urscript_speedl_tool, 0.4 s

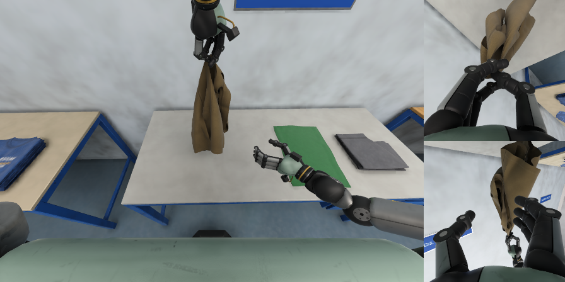R 215 469 331, -59 18 79, -80 0 -60, 72, tips 0 -46 145, 23 44 147, 0 44 147, -23 44 147. L -9 196 492, 2 94 34, -75 24 -62, 0, tips 0 2 139, 23 14 139, 0 -10 150, -23 14 139. Base. Head 0 52. Camera 1579, 0 79 61, 100 0 0

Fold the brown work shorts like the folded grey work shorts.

speedl(in_tool([0.000, 0.000, 0.000, 0.00, 0.00, 0.00]), a=5) # right
rq_move(109) # right
set_thumb([0.000, 0.000, 0.000]) # right
set_index([0.000, 0.000, 0.000]) # right
set_middle([0.000, 0.000, 0.000]) # right
set_ring([0.000, 0.000, 0.000]) # right
speedl(in_tool([0.000, 0.000, 0.000, 0.00, 0.00, 0.00]), a=5) # left
rq_move(255) # left
set_thumb([0.000, 0.000, 0.000]) # left
set_index([0.000, 0.000, 0.000]) # left
set_middle([0.000, 0.000, 0.000]) # left
set_ring([0.000, 0.000, 0.000]) # left
set_base([0.000, 0.000, 0.000])
set_head([0.00, 0.00])
